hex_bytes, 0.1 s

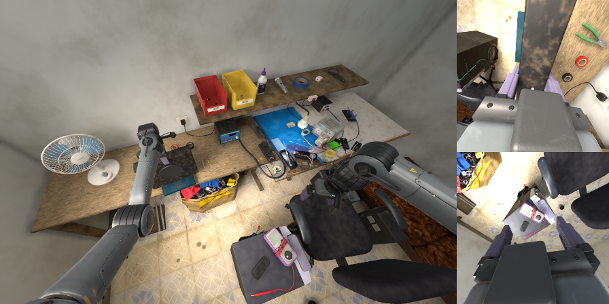R 351 602 193, 0 100 0, 98 0 -20, 94. L -346 703 452, 0 100 0, -41 0 91, 54. Base. Camera 1813, 0 82 57, 100 0 0

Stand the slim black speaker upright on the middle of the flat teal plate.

8008008008008008000008017FF828800800800888800800800
